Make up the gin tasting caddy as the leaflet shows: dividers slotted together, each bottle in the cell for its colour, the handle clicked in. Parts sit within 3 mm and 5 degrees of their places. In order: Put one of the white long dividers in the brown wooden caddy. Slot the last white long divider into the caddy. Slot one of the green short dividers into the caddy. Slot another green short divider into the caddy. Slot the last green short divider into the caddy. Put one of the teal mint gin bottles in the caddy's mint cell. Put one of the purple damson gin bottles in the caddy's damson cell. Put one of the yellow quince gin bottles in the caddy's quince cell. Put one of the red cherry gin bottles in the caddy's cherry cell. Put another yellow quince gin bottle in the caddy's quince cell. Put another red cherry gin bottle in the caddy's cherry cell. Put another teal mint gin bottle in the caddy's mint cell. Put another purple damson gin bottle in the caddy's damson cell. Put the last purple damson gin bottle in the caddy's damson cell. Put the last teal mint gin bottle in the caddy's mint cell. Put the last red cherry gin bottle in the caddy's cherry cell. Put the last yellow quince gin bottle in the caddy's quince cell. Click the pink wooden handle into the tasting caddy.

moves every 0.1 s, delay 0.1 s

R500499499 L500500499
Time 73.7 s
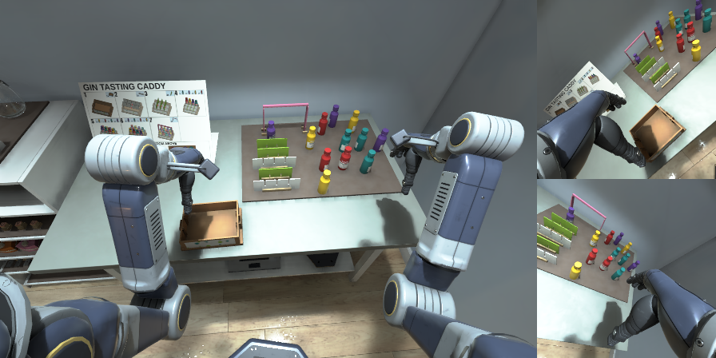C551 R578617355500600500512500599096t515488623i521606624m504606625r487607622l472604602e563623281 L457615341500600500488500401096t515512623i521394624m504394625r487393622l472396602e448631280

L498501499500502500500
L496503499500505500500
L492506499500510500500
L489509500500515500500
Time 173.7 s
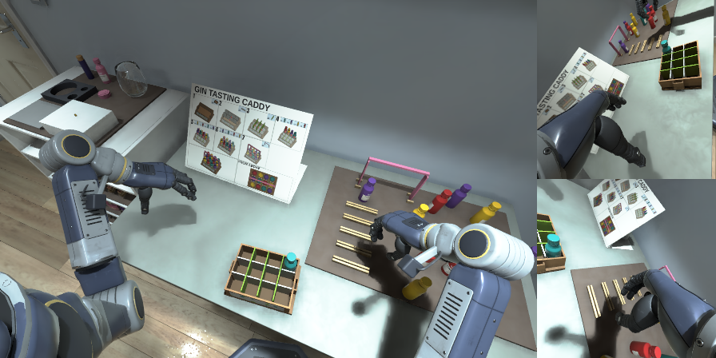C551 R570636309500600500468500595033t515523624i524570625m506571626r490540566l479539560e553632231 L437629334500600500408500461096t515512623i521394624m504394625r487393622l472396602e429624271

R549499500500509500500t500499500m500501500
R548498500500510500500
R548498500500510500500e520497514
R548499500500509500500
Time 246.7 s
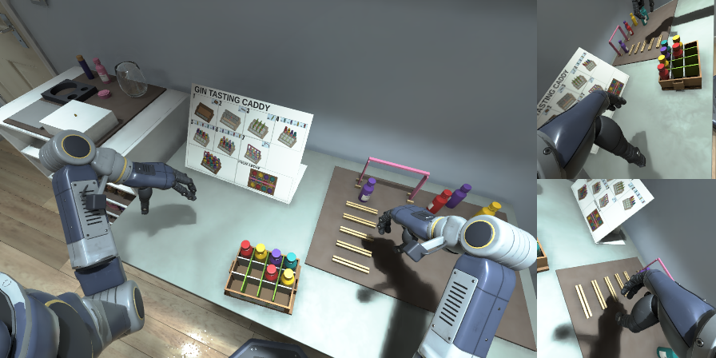C551 R575637314499600500477500597034t515523624i524572625m507571626r490540566l478540559e556631235 L437629334500600500408500461096t515512623i521394624m504394625r487393622l472396602e429624271

R550497509500509500500e524496518
R550498509500509500500t500499500i499501500e526495517
R549499509500509499500
R548498509500509499500
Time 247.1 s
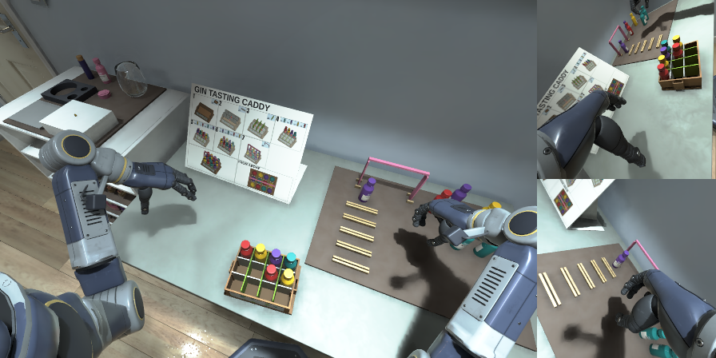C551 R597636318498600500489500599036t515522624i524572625m507572626r490540566l478540559e565630243 L437629334500600500408500461096t515512623i521394624m504394625r487393622l472396602e429624271

R549498508501509499500
R549499508501508499500m500501500
R549499507500508499500
R547501507500509499500t500499500i500501500
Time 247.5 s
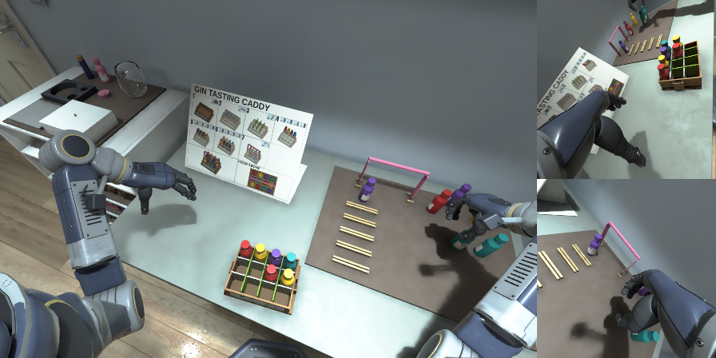C551 R619635322499600500502500600036t515521624i523573625m507573626r490540566l478540559e575626250 L437629334500600500408500461096t515512623i521394624m504394625r487393622l472396602e429624271

R543505507501509499500
R537510506501507499500
R522515503
R508519500500501499500
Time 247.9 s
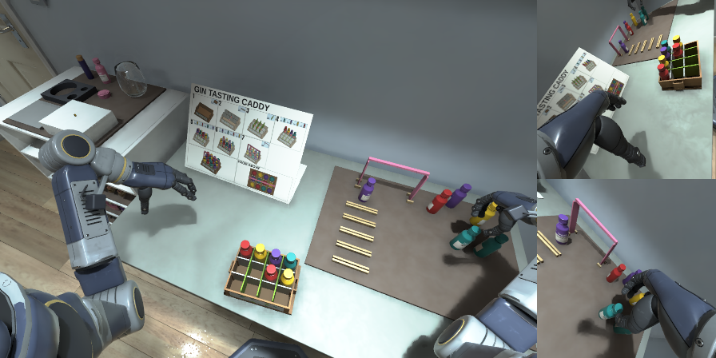C551 R636639325499600500513500599038t514521624i523573625m507573626r490540566l478540559e583622254 L437629334500600500408500461096t515512623i521394624m504394625r487393622l472396602e428624270

R501520499
R499517499
R499512499
R500508499
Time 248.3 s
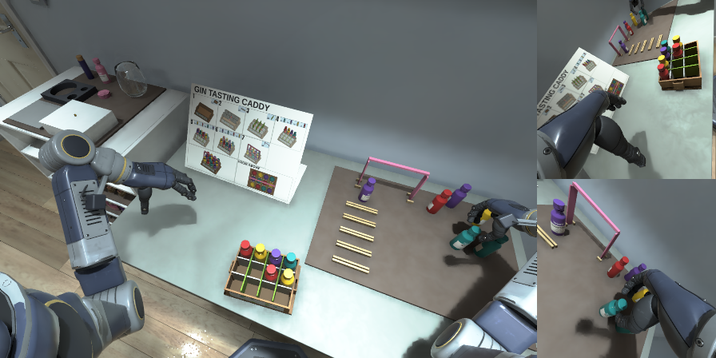C551 R637647325500600500514500599038t514521624i523573625m507573626r490540566l478540559e582622253 L437629334500600500408500461096t515512623i521394624m504394625r487393622l472396602e429624271

hold
hold
R499499499
hold
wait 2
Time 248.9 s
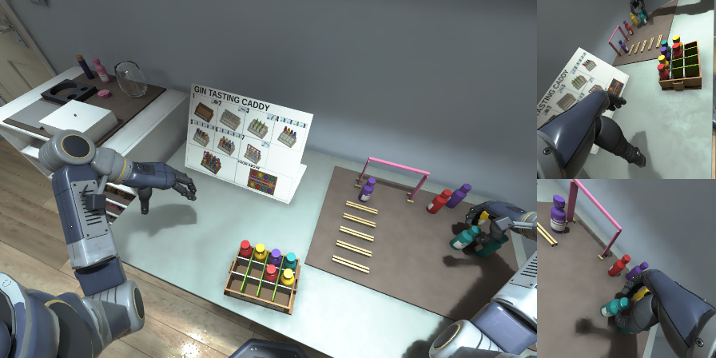C551 R637648325500600500514500599038t514521624i523573625m507573626r490540566l478540559e581623253 L437629334500600500408500461096t515512623i521394624m504394625r487393622l472396602e429624271

hold
R499499500
hold
R499499499
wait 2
Rt501505500i500496500m500494500
hold
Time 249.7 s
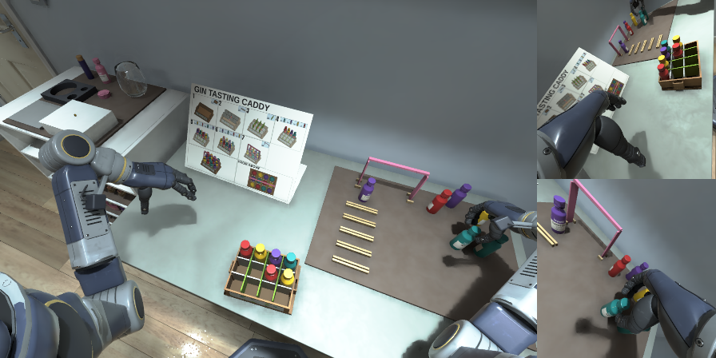C551 R637648325500600500514500599038t514521624i523573625m507573626r490540566l478540559e581623253 L437629334500600500408500461096t515512623i521394624m504394625r487393622l472396602e429624271

Rt500505500i500496500m500494500
Rt500505500i500496500m500494500
Rt500504500i500496500m500494500
Rt500504500i500496500m500494500
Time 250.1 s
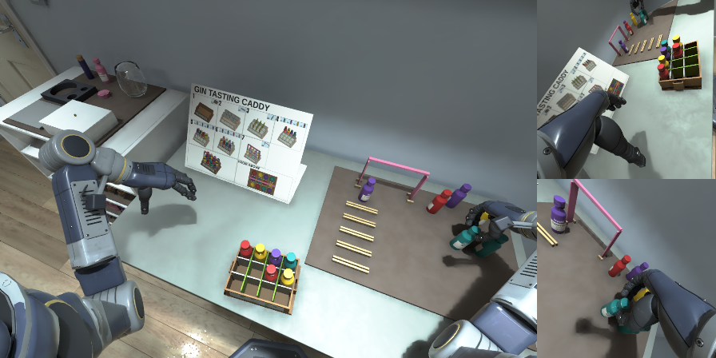C551 R637648325500600500514500599025t515527624i523568625m507565626r490540566l478540559e581623253 L437629334500600500408500461096t515512623i521394624m504394625r487393622l472396602e429624271

Rt500504500i500496500m500494500
Rt500502500i500496500m500499499
Rt500499500i500496500
Ri500496500
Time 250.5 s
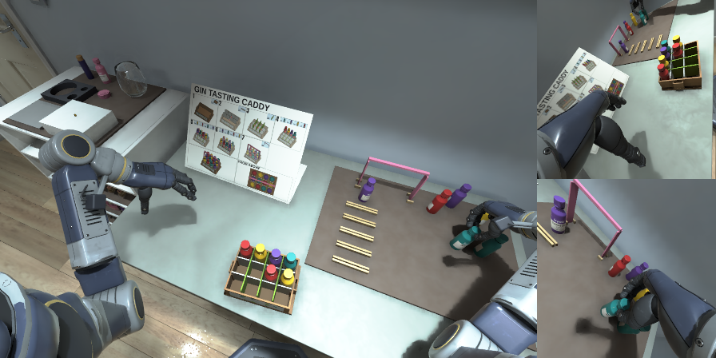C551 R637648325500600500514500599019t515529625i523563625m507562626r490540566l478540559e581623253 L437629334500600500408500461096t515512623i521394624m504394625r487393622l472396602e429624271

Ri500496500
Ri500495500
Rt500506499i500499500m500498500
R500496499t501509498i500500499m500498499r500500497l501500498
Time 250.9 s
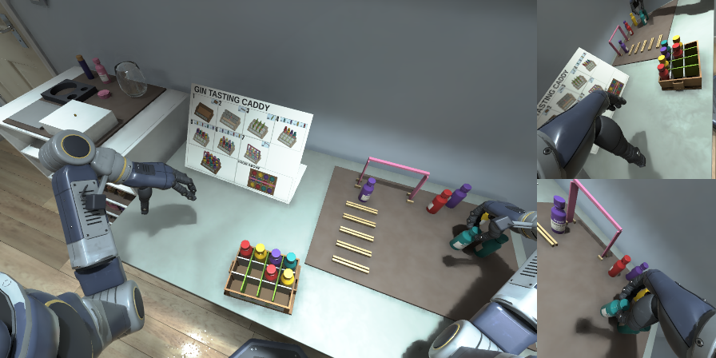C551 R637648325500600500514500599019t515527625i524560626m507562625r490540566l478540559e581623253 L437629334500600500408500461096t515512623i521394624m504394625r487393622l472396602e429624271

R499489499t501508498
R499478499i500498499r500500497l501500497
R499469499i499496499m499497499r500500497
R499464499t500506499i499495499m499496499r500500497l500500498
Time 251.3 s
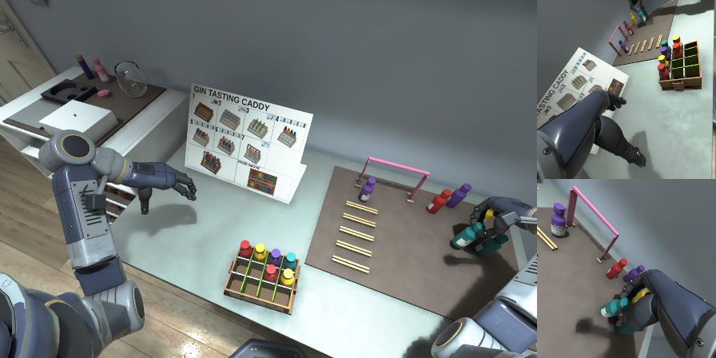C551 R637642325500600500514500599017t515530624i524562625m507562625r490540563l479540557e582622253 L437629334500600500408500461096t515512623i521394624m504394625r487393622l472396602e428624270

R500462499t500508498m499495498r500500497l500500498
R500463499t501509498r500500497l500500498
R500464499t501510497l500501498
R490469497500499500500i499495498r500501498l500501498
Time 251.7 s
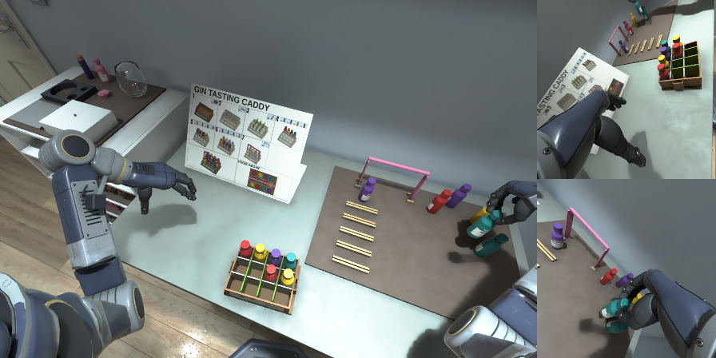C551 R637626325500600500514500599016t515530624i524561625m506561625r490540560l479540554e587618257 L437629334500600500408500461096t515512623i521394624m504394625r487393622l472396602e428624270

R474477495500496500500r500501498l500501498
R460486493500493501500
R452494493500492501500
R449498492500492500500m500495499r499501499l500501499
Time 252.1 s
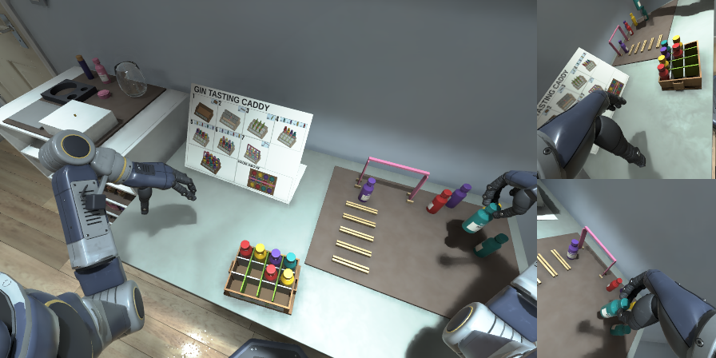C551 R625618323500600501507499600016t515530624i523561625m506561625r490541557l479541552e587618259 L437629334500600500408500461096t515512623i521394624m504394625r487393622l472396602e428624270

R449499491500492500500e482512489
R450499491500492500500
R451499491500492501500r500502499
R451499492500492501500
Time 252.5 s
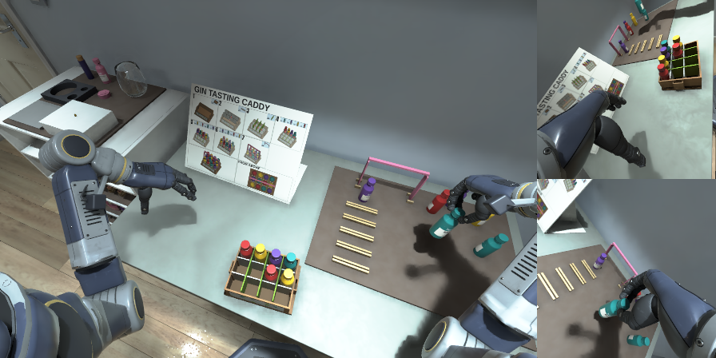C551 R603618320501600501495499600016t515530624i523561625m506561625r490541557l478542551e579624254 L437629334500600500408500461096t515512623i521394624m504394625r487393622l472396602e429624270

R450500492500491500500
R450500491500491500500
R451500489499492501500
R451500489499492501500
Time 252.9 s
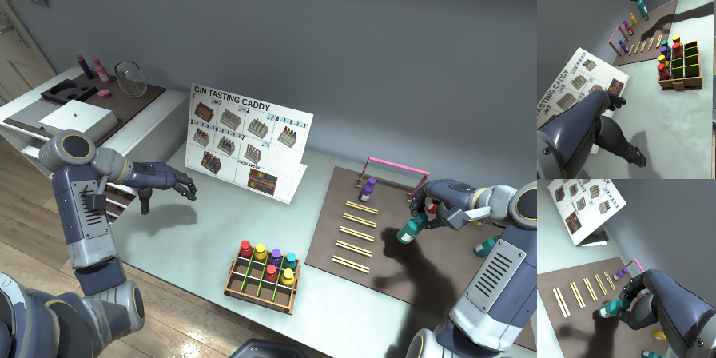C551 R581618316501600501482499598016t515530624i523561625m506561625r490543556l478542551e571627250 L437629334500600500408500461096t515512623i521394624m504394625r487393622l472396602e429624270

R450500490500492500500
R450499491500492500500
R451499491500492501500
R451499491500492501500
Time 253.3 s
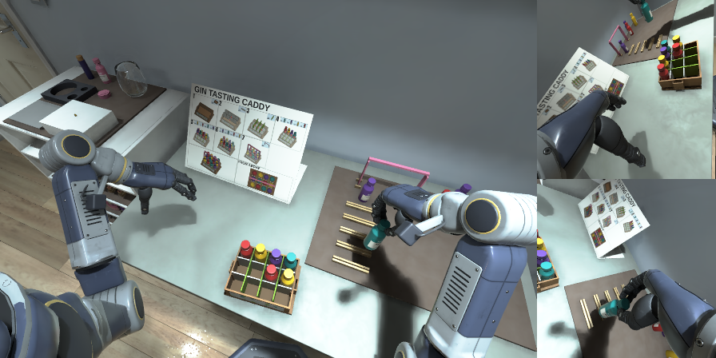C551 R559618313501600501470500596016t515530624i523561625m506561625r490543556l478542551e564629246 L437629334500600500408500461096t515512623i521394624m504394625r487393622l472396602e429624271

R451499492500491500500
R451498492500491500500
R450497491501492501500
R450497491501492501500
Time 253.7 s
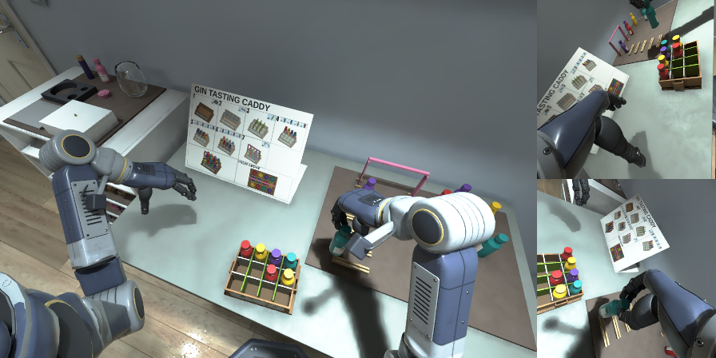C551 R537618309501600501458500591016t515530624i523561625m506561625r490543556l478542551e561630246 L437629334500600500408500461096t515512623i521394624m504394625r487393622l472396602e429624271

R451499491500492500500
R452500491500492500500t500509498m500495497
R452500491500492500500
R452499491500492501500
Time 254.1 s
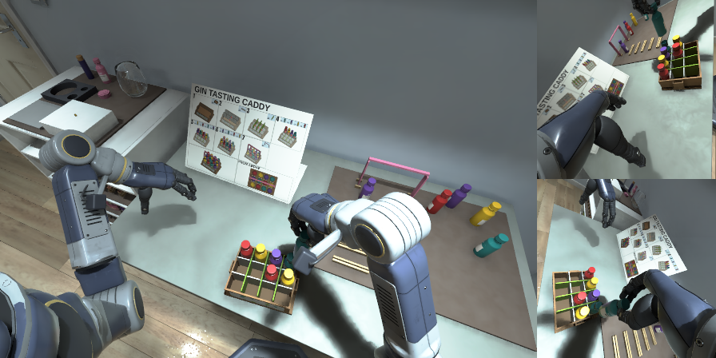C551 R516617306501600501448500585016t515530624i523561625m506561625r490543556l478542551e559629250 L437629334500600500408500461096t515512623i521394624m504394625r487393622l472396602e429624271

R452498490500492501500e494493523
R457502490500492501500e494494518
R465509492500494500500
R478516495500496500500
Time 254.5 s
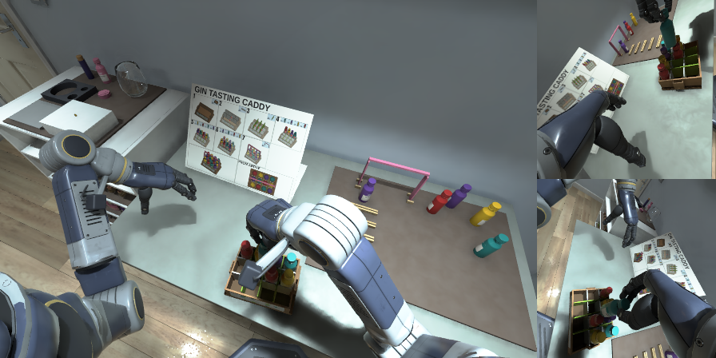C551 R496618302501600501438500578016t515530624i523560625m506561624r490543556l478542551e557627259 L437630334500600500408500461096t515512623i521394624m504394625r487393622l472396602e429624270

R491519497
R499520499
R502519500501500501500
R502515501
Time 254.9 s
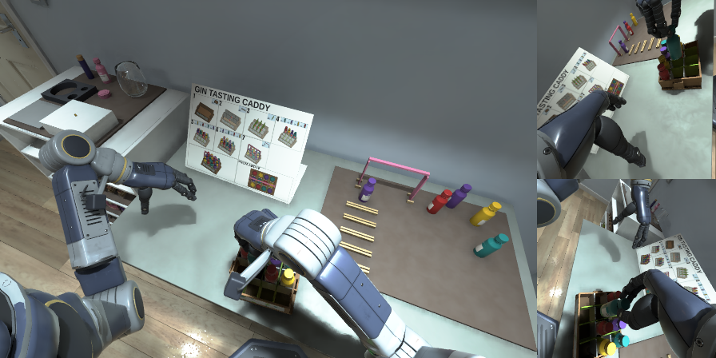C551 R492627301501600501436500577016t515530624i523560625m506561624r490543556l478542551e556628254 L437629334500600500408500461096t515512623i521394624m504394625r487393622l472396602e429624270

R501511500
R500506499
hold
hold
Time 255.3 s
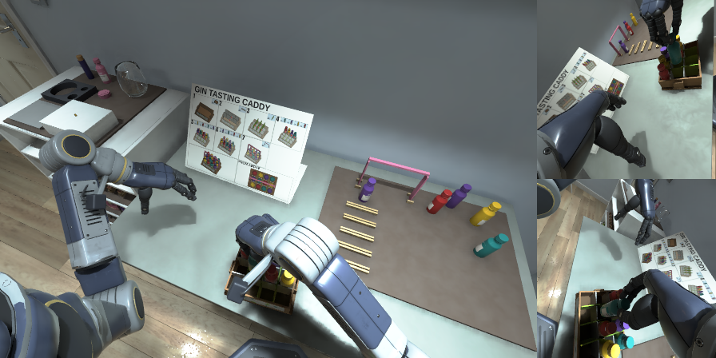C551 R492631302501600501436499577016t515530624i523560625m506561624r490543556l478542551e557630248 L437629334500600500408500461096t515512623i521394624m504394625r487393622l472396602e429624271

hold
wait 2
R502500498
hold
R501499499
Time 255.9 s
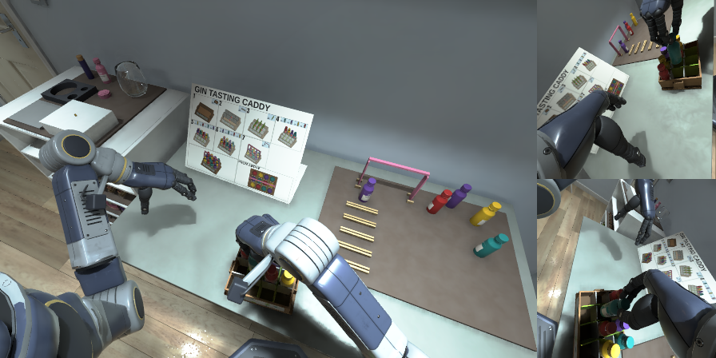C551 R492631302501600501436499577016t515530624i523560625m506561624r490543556l478542551e557630247 L437629334500600500408500461096t515512623i521394624m504394625r487393622l472396602e429624271

hold
hold
R501501499499500500500
R500502499
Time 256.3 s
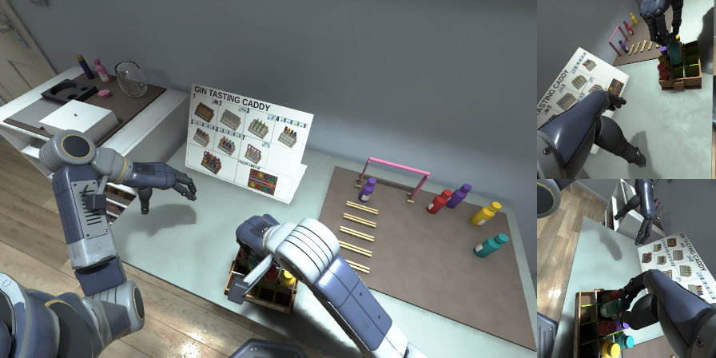C551 R492631302501600501436499577016t515530624i523560625m506561624r490543556l478542551e557630247 L437629334500600500408500461096t515512623i521394624m504394625r487393622l472396602e429624271

R500504500499500500500
R500506500
R500509500
R500513499
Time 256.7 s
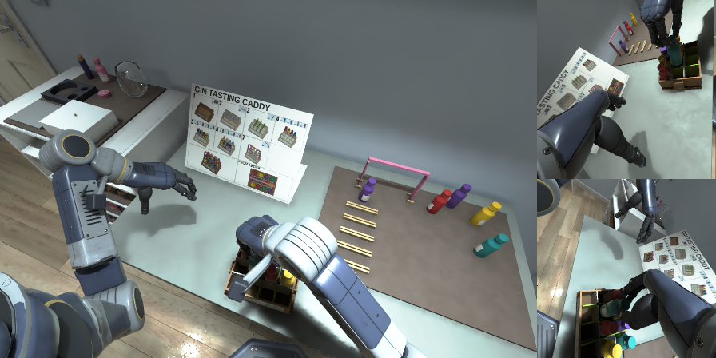C551 R492633302501600500436501577016t515530624i523560625m506561624r490543556l478542551e557630247 L437629334500600500408500461096t515512623i521394624m504394625r487393622l472396602e429624271

R501516499
R502518499
R501520499
R501519499
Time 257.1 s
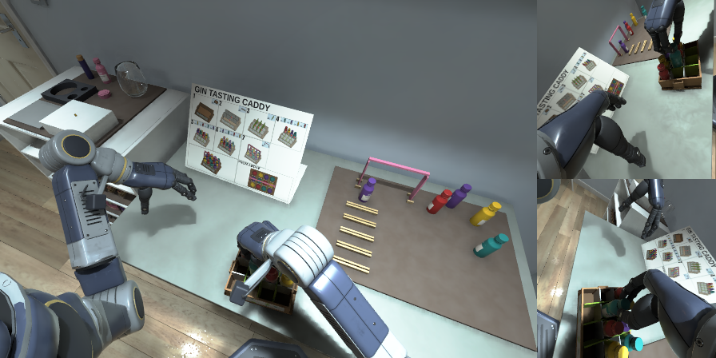C551 R492640302501600500436501577016t515530624i523560625m506561624r490543556l478542551e557631240 L437629334500600500408500461096t515512623i521394624m504394625r487393622l472396602e429624271

R501514499
R501508499
R501504499
R500503499
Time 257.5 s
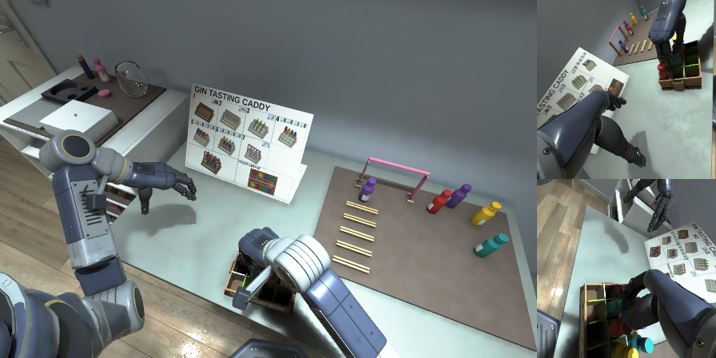C551 R492647302501600500436501577016t515530624i523560625m506561624r490543556l478542551e557631234 L437629334500600500408500461096t515512623i521394624m504394625r487393622l472396602e429624271

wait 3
Rt500505499i500497499m500498499
Rt500501500i500499500m500499500
Rt500498500i500502500m500501500
R501500499t500497500i500503500m500503500
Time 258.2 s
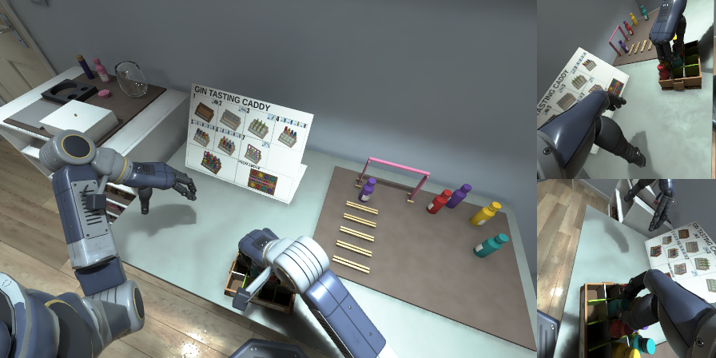C551 R492648302501600500436501577017t515529624i524561625m506561625r490543556l478542551e557631234 L437629334500600500408500461096t515512623i521394624m504394625r487393622l472396602e429624271

Rt500496500i500504500m500504500
Rt500496500i500506500m500506500r500499502l500499501
Rm500505501r500500504l500500503
Ri500504501r500499503l500499504
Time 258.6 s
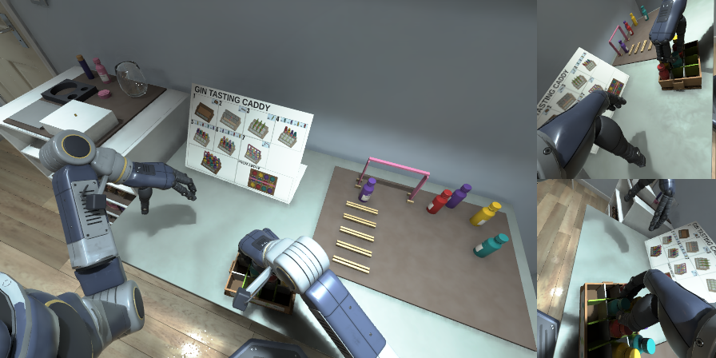C551 R492648302501600500436501577026t515525624i524566625m506566625r490542557l478541552e557631233 L437629334500600500408500461096t515512623i521394624m504394625r487393622l472396602e429624271

Rm500502501r500498506
Ri500501500r500498505l501498505
Rr500500504l501498503
Rr500500502l501499503
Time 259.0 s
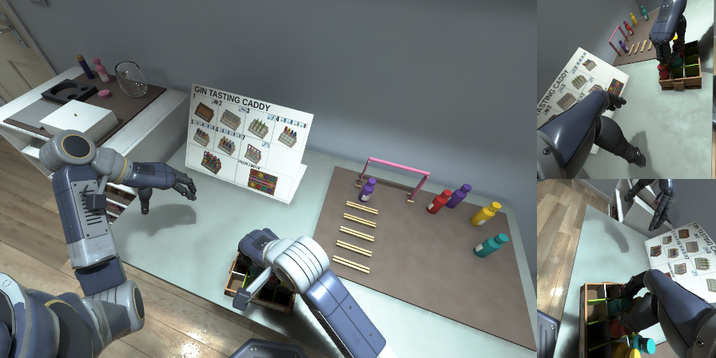C551 R492648302501600500436501577030t515524624i524569625m506569626r490540563l478540557e557631233 L437629334500600500408500461096t515512623i521394624m504394625r487393622l472396602e429624271

Rr500500502
Rl500500502
Rl500500501
R501497499
R500493499
R500487499
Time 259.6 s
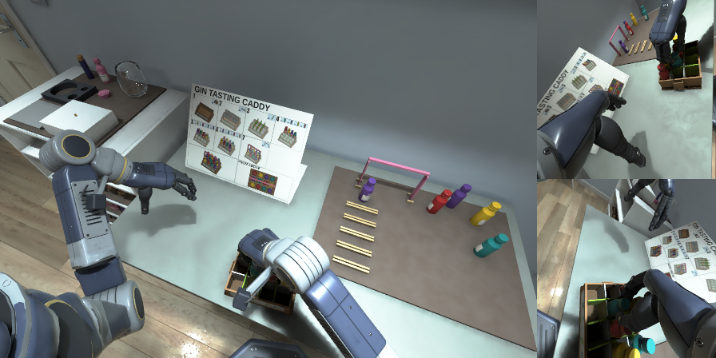C551 R492647302501600500436500577030t515524624i524569625m506569626r490541566l479539560e557631234 L437629334500600500408500461096t515512623i521394624m504394625r487393622l472396602e429624271

R500480499
R507477504500499500500i500501500m500501500
R519481512500497500500
R530488520500496500500
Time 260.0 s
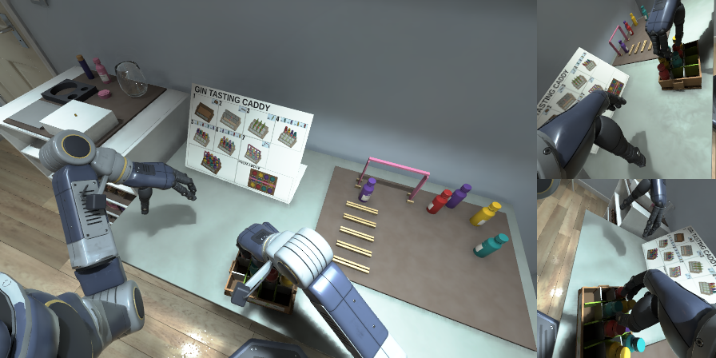C551 R492640303501600500436500577030t515524624i524569625m506569626r490541566l479539560e557631240 L437629334500600500408500461096t515512623i521394624m504394625r487393622l472396602e429624271

R537493525500495500500
R541496528500495500500t500499500i500501500m500501500
R542498528500495500500
R541499528500494500500
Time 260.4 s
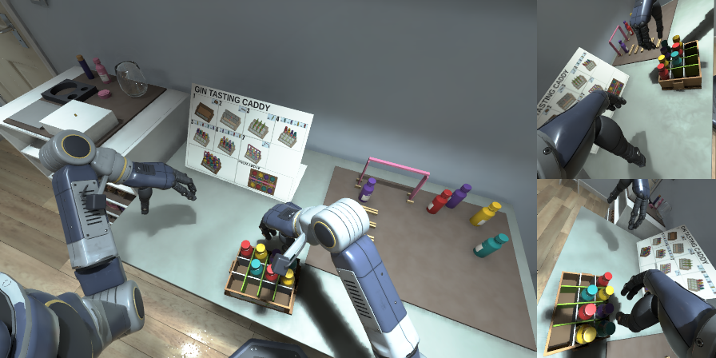C551 R507636314501600500430500572031t515524624i524570625m506570626r490541566l479539560e559631244 L437629334500600500408500461096t515512623i521394624m504394625r487393622l472396602e429624271

R540498529500494500500
R539498529500495500500
R539497529500495500500
R540497528500495500500t501499500i500501500m500501499
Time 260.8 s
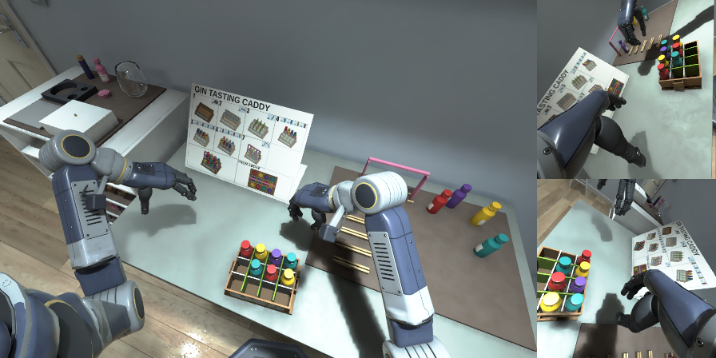C551 R525636327500600500425500566033t514523624i524571625m506571626r490541566l479539560e563628252 L437629334500600500408500461096t515512623i521394624m504394625r487393622l472396602e429624271

R540498529501495500500e520488523
R539499528501494500500m500501500
R538498527500494500500t500499500
R538497527500495500500i500501500m500501500
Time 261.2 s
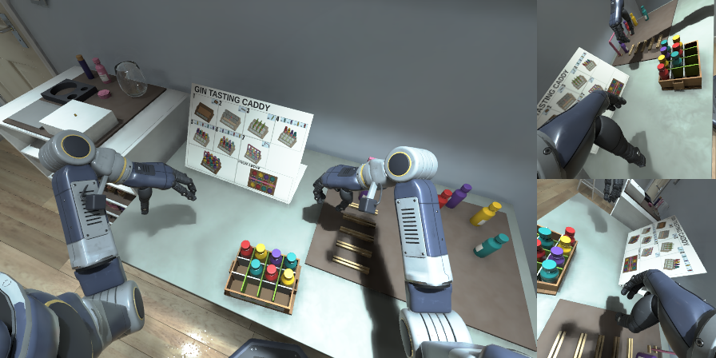C551 R542635340500600500419500559034t515522624i524571625m506572625r490541566l479539560e571623262 L437629334500600500408500461096t515512623i521394624m504394625r487393622l472396602e429624270

R539498528501495500500
R540498528501495500500t500499500
R541498527500495500500
R541498527500495500500t500499500i500501500m500501500
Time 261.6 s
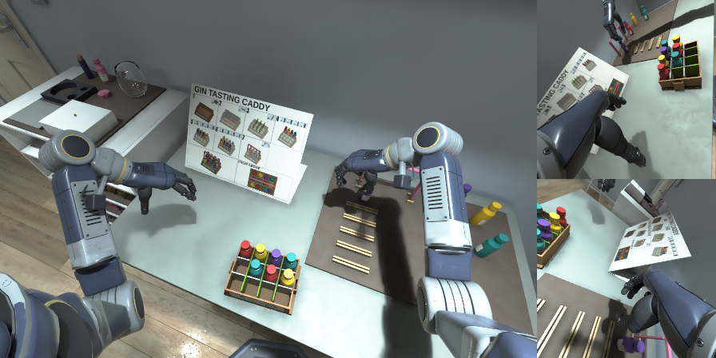C551 R559634352500600500415500552036t515522624i524572625m506572625r490541566l479539560e579615272 L437629334500600500408500461096t515512623i521394624m504394625r487393622l472396602e429624270

R540499527501495500500t500499500
R533503523501495500500
R523511515
R512518508501498499500
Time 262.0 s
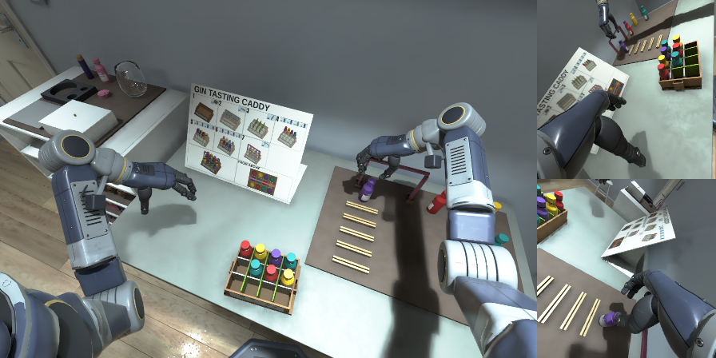C551 R575635364499600500411499545038t515521624i524573625m506573625r490541566l479539560e585602283 L437629334500600500408500461096t515512623i521394624m504394625r487393622l472396602e429624270

R505521503
R501519500
R500518498
R499514498
